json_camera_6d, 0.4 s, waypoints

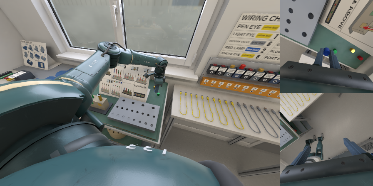R 481 73 56, 0 72 70, 79 43 -44, 110. L 122 -25 691, 0 72 70, 4 -69 72, 20. Base. Head 38 44. Camera 591, 0 -72 -70
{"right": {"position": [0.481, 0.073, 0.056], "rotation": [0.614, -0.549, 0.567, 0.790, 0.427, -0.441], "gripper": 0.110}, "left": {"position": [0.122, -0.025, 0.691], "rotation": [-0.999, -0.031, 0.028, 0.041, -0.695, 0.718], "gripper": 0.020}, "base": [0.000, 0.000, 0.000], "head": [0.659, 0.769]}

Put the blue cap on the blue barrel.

{"right": {"position": [0.481, 0.073, 0.056], "rotation": [0.614, -0.550, 0.567, 0.790, 0.426, -0.441], "gripper": 0.110}, "left": {"position": [0.074, -0.043, 0.616], "rotation": [-0.867, 0.337, -0.366, -0.497, -0.601, 0.625], "gripper": 0.014}, "base": [0.000, 0.000, 0.000], "head": [0.657, 0.768]}
